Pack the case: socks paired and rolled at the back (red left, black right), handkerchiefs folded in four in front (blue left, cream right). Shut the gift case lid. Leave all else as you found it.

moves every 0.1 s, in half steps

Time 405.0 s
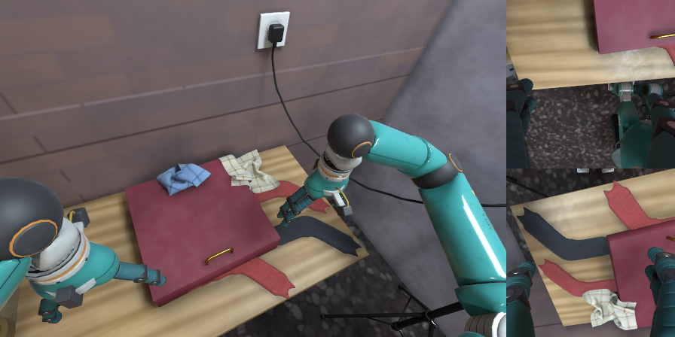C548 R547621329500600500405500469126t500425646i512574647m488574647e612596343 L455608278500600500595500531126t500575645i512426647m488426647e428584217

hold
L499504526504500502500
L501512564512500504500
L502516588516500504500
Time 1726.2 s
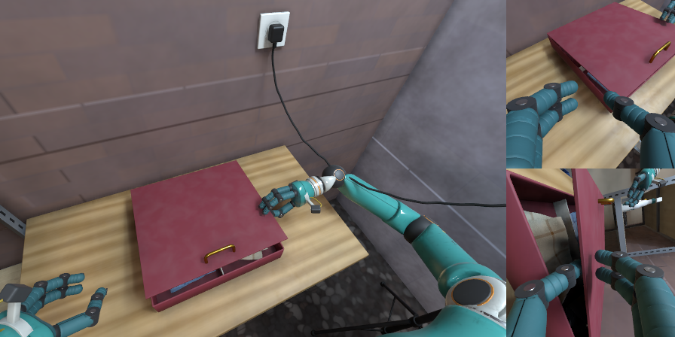C548 R523649344413517454477403507010t500486645i512513647m488513647e639656338 L439620281521567571596500472030t500524646i512477647m488477647e452581169

R500500500
Rt500501500
R500500500502500500500
R502506500504500502500
R504512500506500504500
R506516500508500504500
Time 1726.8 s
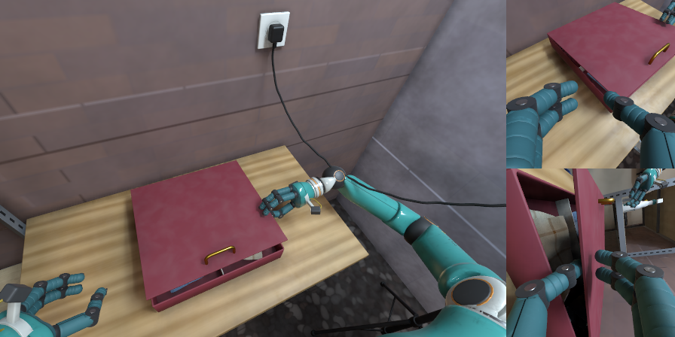C548 R524650344413517454479402505010t500486646i512513647m488513647e640657337 L439620281521567571596500472030t500524646i512477647m488477647e452581169

R508514502508500502500
R508510502506500502500
R508508502504500502500t500501499
R508508502
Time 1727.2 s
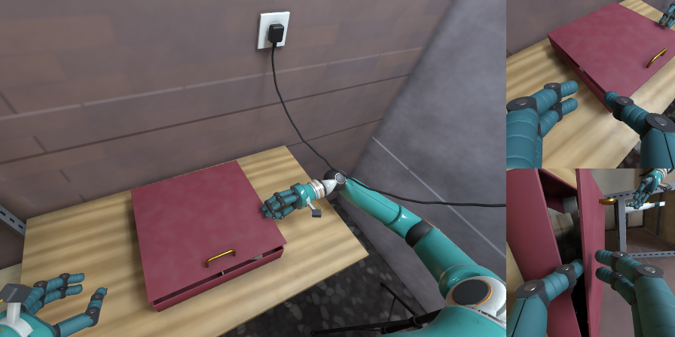C548 R525653344412517455481402500010t500486646i512513647m488513647e641659336 L439620281521567571596500472030t500524646i512477647m488477647e452581169

R510506504502500500500
R508504504
R508502502502500502500
R506504502502500502500
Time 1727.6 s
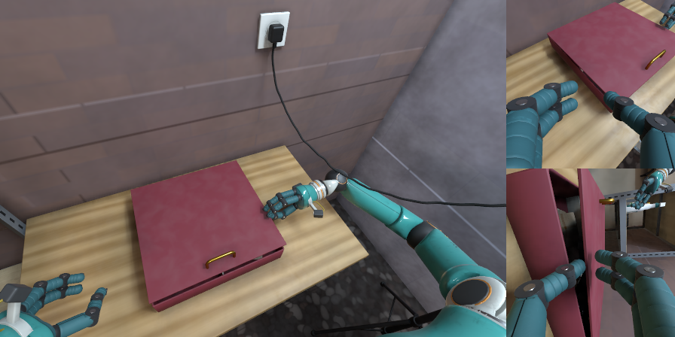C548 R527654345412517456481402499011t500485645i512513647m488513647e642659335 L439620281521567571596500472030t500524646i512477647m488477647e452581169

R506504502502500502500t500501500
R506504504502500500500
R506504502502500500500
R504504502
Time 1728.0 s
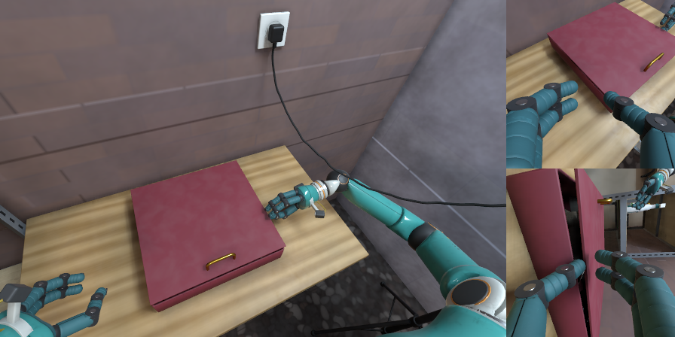C548 R528655346412518456482402497011t500485646i512513647m488513647e643660334 L439620281521567571596500472030t500524646i512477647m488477647e452581169

R502506502
R502506502
R504506500
R506506502
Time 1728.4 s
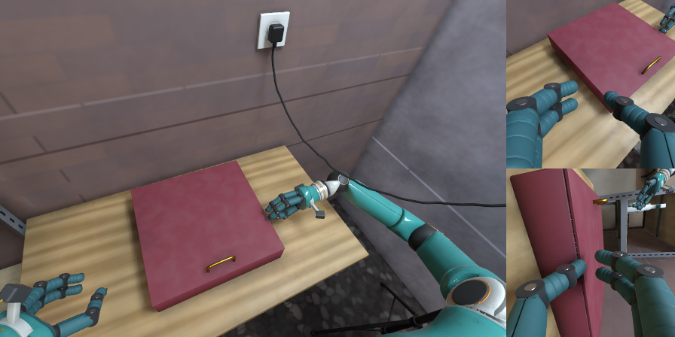C548 R529656346412517456482402497009t500487645i512513647m488513647e643660334 L439620281521567571596500472030t500524646i512477647m488477647e452581169

R510504504
R514502506t500499500
R516500508
R512500506
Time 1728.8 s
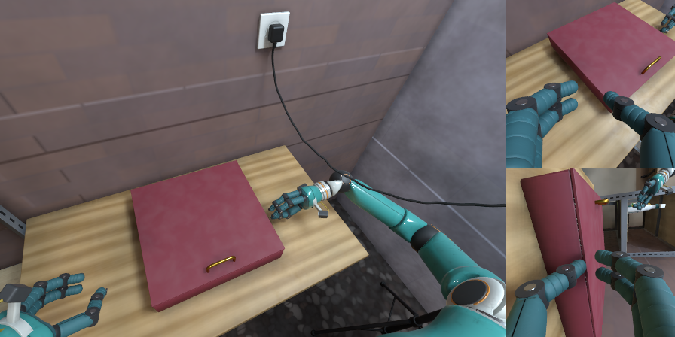C548 R532656347412517456482402497010t500486645i512513647m488513647e645660333 L439620281521567571596500472030t500524646i512477647m488477647e452581169

hold
hold
hold
R512486504506500494500t500494500i500506500m500506500e514474512
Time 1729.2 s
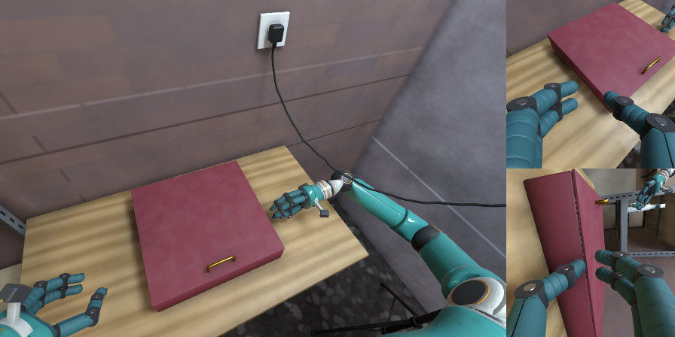C548 R533656348412518456481402497011t500485645i512513647m488513647e645660333 L439620281521567571596500472030t500524646i512477647m488477647e452581169

R524470509512500488500t500496500i500504500m500504500e526454521
R530464509514498486500t500489500i500511500m500511500e527448523
R528464509514498488500t500497500i500504500m500504500
R528460509512500488500t500490500i500510500m500510500
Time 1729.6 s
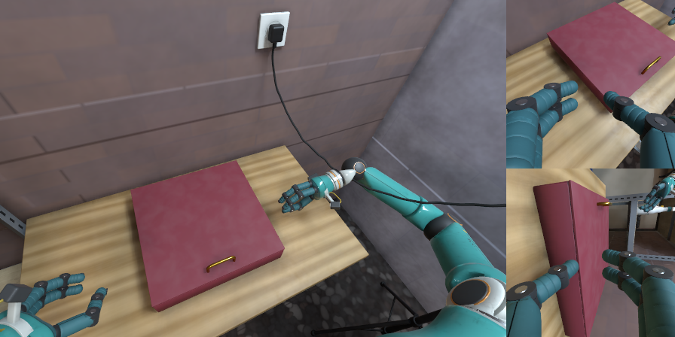C548 R539648350415531458472405486027t500477645i512522647m488521647e651650337 L439620281521567571596500472030t500524646i512477647m488477647e452581169

R528458507508500486500t500497500i500504500m500504500
R530456509506500486500t500489500i500511500m500511500
R532456511506500486500t500497500i500503500m500503500
R532456509506500486500t500490500i500510500m500510500
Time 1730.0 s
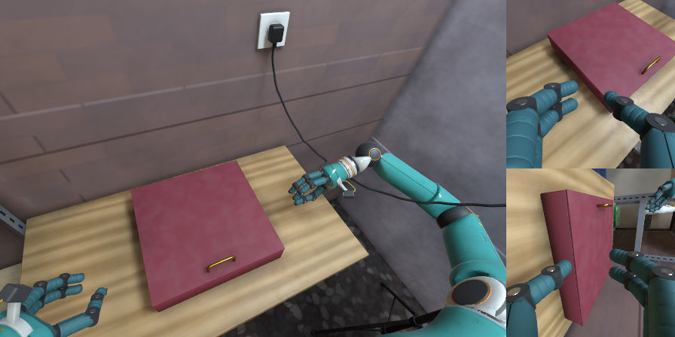C548 R546639352418542460462409481044t500469646i512530647m488530647e655639340 L439620281521567572596500472030t500524646i512477647m488477647e452581169

R528458505506498486500t500492500i500508500m500508500
R516474502
Rm500504500
hold
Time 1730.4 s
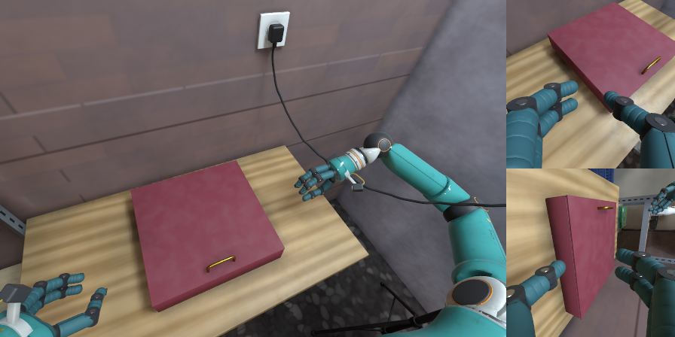C548 R549635352421547461458412479059t500461646i512537647m488537647e657633341 L439620281521567572596500472030t500524646i512477647m488477647e452581169

hold
R500500500
hold
hold
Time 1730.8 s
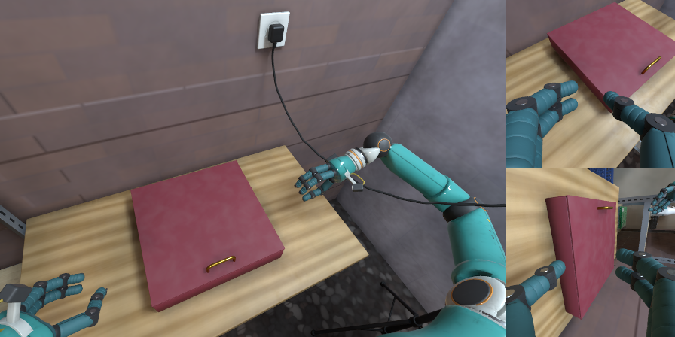C548 R549635352421547461458412479059t500461646i512537647m488538647e657633341 L439620281521567571596500472030t500524646i512477647m488477647e452581169

hold
hold
hold
hold
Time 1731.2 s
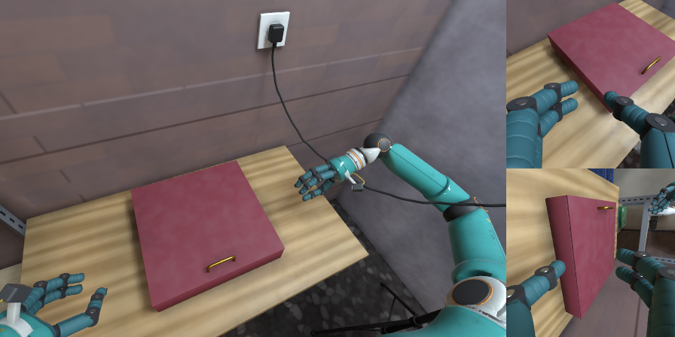C548 R549635352421547461458412479059t500461646i512537647m488538647e657633341 L439620281521567571596500472030t500524646i512477647m488477647e452581169

done
